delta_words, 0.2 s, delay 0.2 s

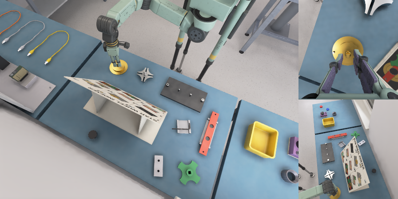R -175 716 557, 0 100 0, 5 0 -100, 30. Base. Camera 776, 2 92 40, 100 -2 0

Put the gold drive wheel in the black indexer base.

R right 1 down 18 near 1 tipaway 0 B500500500
